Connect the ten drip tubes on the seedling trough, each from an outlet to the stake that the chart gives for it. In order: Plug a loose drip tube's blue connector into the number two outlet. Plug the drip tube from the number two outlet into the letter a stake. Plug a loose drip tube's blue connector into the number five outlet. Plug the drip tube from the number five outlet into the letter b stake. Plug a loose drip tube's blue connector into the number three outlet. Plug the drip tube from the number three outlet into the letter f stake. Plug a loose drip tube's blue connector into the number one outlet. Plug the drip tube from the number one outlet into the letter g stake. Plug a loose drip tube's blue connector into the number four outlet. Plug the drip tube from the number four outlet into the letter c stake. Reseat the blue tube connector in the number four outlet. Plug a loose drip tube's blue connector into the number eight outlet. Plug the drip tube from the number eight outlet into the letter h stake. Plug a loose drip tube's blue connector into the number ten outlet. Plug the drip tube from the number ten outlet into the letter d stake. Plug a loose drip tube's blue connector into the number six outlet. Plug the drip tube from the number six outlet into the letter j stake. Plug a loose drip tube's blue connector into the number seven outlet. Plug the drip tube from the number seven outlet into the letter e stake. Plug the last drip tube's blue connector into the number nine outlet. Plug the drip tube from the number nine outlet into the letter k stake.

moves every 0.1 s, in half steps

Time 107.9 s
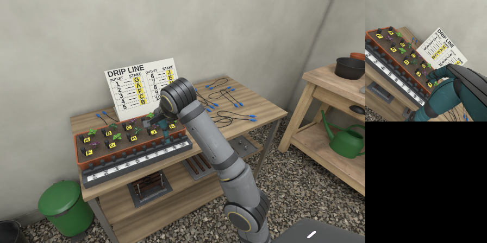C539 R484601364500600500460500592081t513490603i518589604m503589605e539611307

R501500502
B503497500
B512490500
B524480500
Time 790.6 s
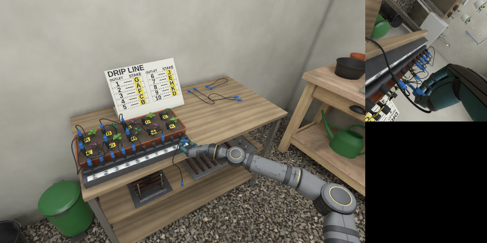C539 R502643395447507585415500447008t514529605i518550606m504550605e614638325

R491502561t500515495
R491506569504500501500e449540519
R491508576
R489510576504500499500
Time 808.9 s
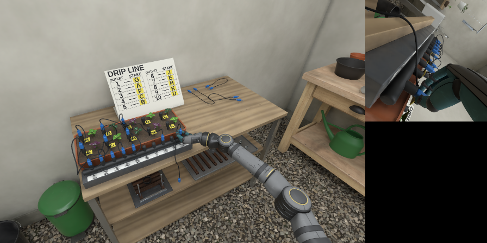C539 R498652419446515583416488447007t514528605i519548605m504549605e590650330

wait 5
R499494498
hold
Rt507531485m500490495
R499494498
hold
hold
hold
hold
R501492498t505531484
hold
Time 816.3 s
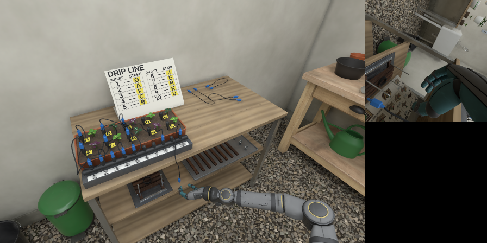C539 R504710382455538581412499452031t513518604i518561605m504561605e615664326

hold
hold
R495506504501506498500
R490510509501512498500t500499500i500501500m500501500
R483518513505522494500
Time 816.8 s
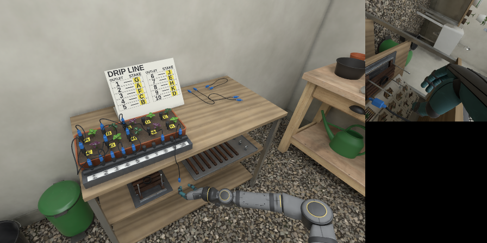C539 R503711383458538583411500455031t513517604i518561605m504561605e614664326

R476524519505530494500t500498500i500502500m500502500
R471530523508540491500
R468534526508546491500t500498500i500502500m500502500
R467536529509548489500
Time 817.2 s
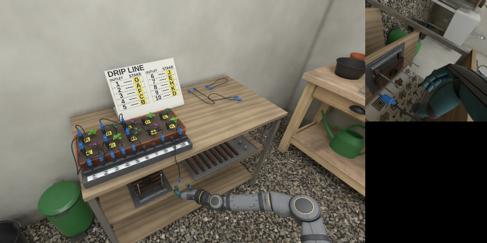C539 R500715387476536590404505473035t513516604i518563605m504563605e604660329

R465538531509550489500t500498500i500502500m500502500
R465538531509550489500
R466540533509550489500t500498500
R474544541508542491500
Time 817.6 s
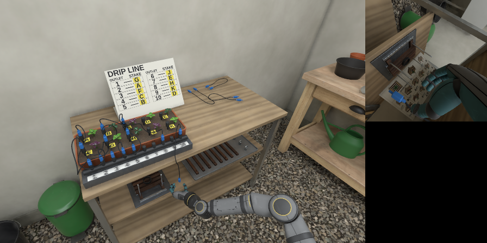C539 R496720392499533594401510495038t512514604i518565605m504565605e587659329

R485548548506532492500
R496546551
R501536546501510498500
R503524530
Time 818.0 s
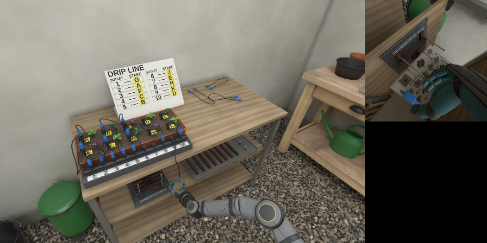C539 R495728400513530594401514509039t512513604i518565605m504565605e576665328

Re498520499
hold
hold
hold
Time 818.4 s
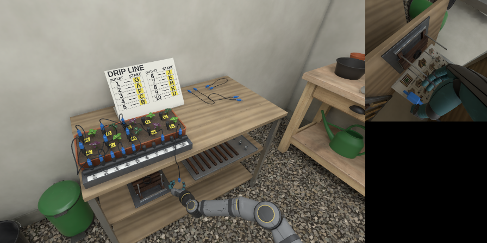C539 R495729401513530594401514510039t512513604i518565605m504565605e576668328

hold
R501500504500502500500t500501500
R502502508501504502500t501505500i499497500m500498500
R503504516501508502500t500502500i499498500
R502506520501510502500t500502500m500499500
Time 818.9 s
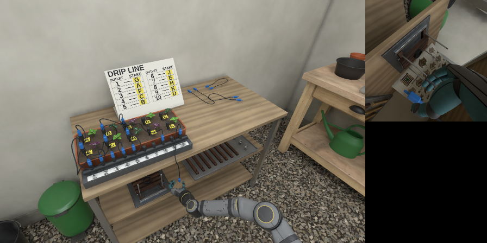C539 R495729402515530594402513511035t513516604i518563605m504564605e575669327

R503508524499512502500t500507499i500496500m500497500
R503508524499512504500t500504500m500495500
R502506520499510504500t500504500i500496500
R503506516501508504500i500499500m500499500
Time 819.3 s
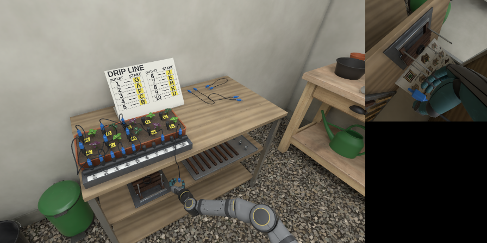C539 R495730405519531593402512516027t513520604i517560605m504560605e572671326

Rt500507499i500495499m500498499
Rt500499500i500499500m500499500
R501500504500502500500t500505499i500496500m500497500
Rt500497501i500502501m500500501
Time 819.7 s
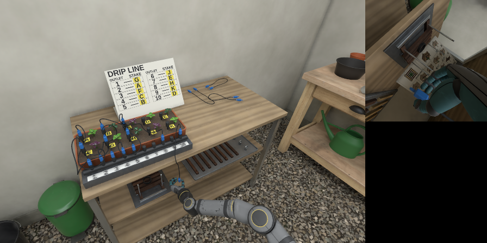C539 R496731406522531593402511519022t513523604i517557605m504558605e571672326

hold
Ri500502500
Rt500502500i500497500m500497500
Rt500505500i500495500m500494500
Ri500495500
